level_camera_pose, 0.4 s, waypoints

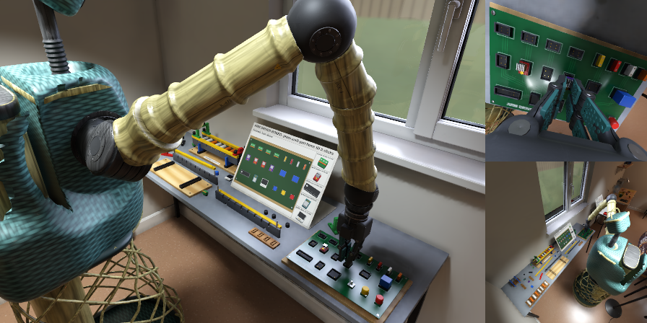R 311 712 737, 0 100 0, 70 0 -72, 12. Base. Camera 1515, 0 47 88, 100 1 0
R578678434500600500570500428012 B500500500

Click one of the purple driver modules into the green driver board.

R578679434499600499569500428000
